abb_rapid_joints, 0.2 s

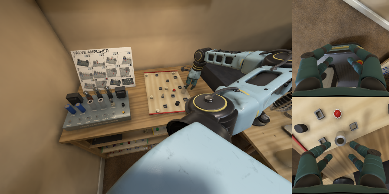R joints 66 118 -87 94 100 -71 41, 224 -645 919, 0 0 -100, 39 -92 0, 43, tips 18 -30 131, 19 30 131, -19 29 131, -19 -29 131. L joints -1 30 -87 42 -152 14 50, 50 316 418, -10 0 -99, 98 -17 -10, 40, tips 19 28 131, 19 -28 131, -19 -28 131, -19 27 131. Torso joints 702. Base. Head -47 50. Camera 103 -58 1398, 44 -47 -77, -73 -68 0
T_ROB_R: MoveAbsJ [66.2,117.9,-87.2,93.5,99.9,-71.2,41.3], vmax, fine, tool0;
T_ROB_R: g_MoveTo 43.3;
T_ROB_R: Set_thumb [18.4,-29.7,130.9];
T_ROB_R: Set_index [18.6,29.8,130.8];
T_ROB_R: Set_middle [-18.6,29.4,131.0];
T_ROB_R: Set_ring [-18.6,-29.4,131.1];
T_ROB_L: MoveAbsJ [-0.8,30.3,-87.1,42.0,-151.9,13.5,50.2], vmax, fine, tool0;
T_ROB_L: g_MoveTo 40.2;
T_ROB_L: Set_thumb [18.6,28.1,131.3];
T_ROB_L: Set_index [18.6,-28.3,131.3];
T_ROB_L: Set_middle [-18.6,-27.6,131.4];
T_ROB_L: Set_ring [-18.6,27.5,131.4];
Set_torso [702.4];
Set_base [0.0,0.0,0.0];
Set_head [-47.1,50.1];

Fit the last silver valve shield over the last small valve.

T_ROB_R: MoveAbsJ [66.0,116.8,-89.6,92.8,99.9,-68.5,41.2], vmax, fine, tool0;
T_ROB_R: g_MoveTo 44.0;
T_ROB_R: Set_thumb [18.4,-30.1,130.9];
T_ROB_R: Set_index [18.6,29.5,130.9];
T_ROB_R: Set_middle [-18.6,29.5,131.1];
T_ROB_L: g_MoveTo 40.1;
T_ROB_L: Set_thumb [18.6,28.2,131.3];
T_ROB_L: Set_index [18.6,-27.9,131.6];
T_ROB_L: Set_middle [-18.6,-28.1,131.6];
T_ROB_L: Set_ring [-18.6,28.0,131.7];
Set_base [-0.2,-0.1,0.0];
